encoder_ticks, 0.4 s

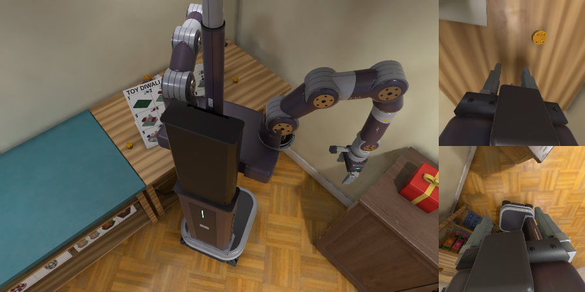R joints 74 33 29 111 0 7 -5, 146 -489 131, 0 0 -100, -94 -34 0, 94. L joints 10 60 19 65 0 36 128, 539 271 94, -1 0 -100, 68 74 0, 45. Torso joints 780. Base. Camera -558 -217 1148, 51 20 -83, 38 -93 0
2893,2428,2377,3306,2052,2131,1996,94,2159,2732,2268,2785,2045,2458,3503,45,780,0,0,2048

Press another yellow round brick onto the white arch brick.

2893,2428,2377,3306,2054,2131,1994,94,2040,2890,2187,2615,2050,2547,3564,45,780,0,0,2048
